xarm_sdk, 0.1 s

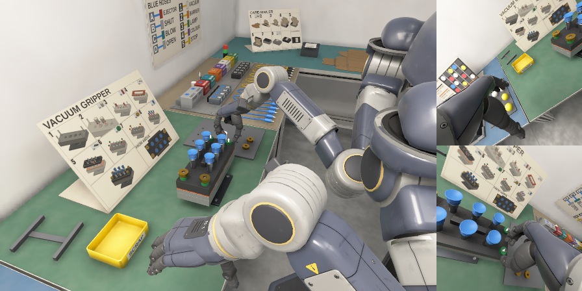R 465 -108 939, 0 0 -100, 98 -18 0, 30, tips 15 24 124, 23 70 126, 7 69 125, -10 40 66, -21 39 60. L 335 357 1000, 0 0 -100, -100 0 0, 96, tips 15 12 123, 21 -106 124, 4 -106 125, -13 -107 122, -28 -104 102. Base. Camera 210 572 1411, 32 -75 -57, -92 -40 0
right.set_servo_cartesian([465.4, -108.2, 939.4, 179.9, 0.2, 79.9])
right.set_gripper_position(266)
right.move_thumb(14.7, 24.4, 124.3)
right.move_index(23.5, 69.6, 125.7)
right.move_middle(6.6, 69.3, 125.2)
right.move_ring(-9.8, 40.4, 66.1)
right.move_little(-21.4, 38.6, 59.6)
left.set_servo_cartesian([335.1, 356.7, 999.5, 179.8, -0.2, -90.0])
left.set_gripper_position(850)
left.move_thumb(15.0, 12.0, 123.1)
left.move_index(21.1, -105.6, 124.2)
left.move_middle(4.0, -106.2, 125.3)
left.move_ring(-12.6, -106.9, 121.5)
left.move_little(-28.2, -104.4, 102.2)
base.move(0.0, 0.0, 0.0)

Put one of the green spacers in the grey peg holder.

right.set_servo_cartesian([465.4, -107.6, 930.9, 179.8, 0.2, 79.9])
right.set_gripper_position(263)
right.move_thumb(14.8, 24.4, 124.3)
right.move_index(23.4, 69.7, 125.6)
right.move_middle(6.6, 68.9, 125.2)
right.move_ring(-9.8, 40.4, 66.2)
right.move_little(-21.3, 38.6, 59.7)
left.set_servo_cartesian([335.1, 356.7, 999.4, 179.8, -0.2, -90.0])
base.move(-0.1, -0.1, 0.0)
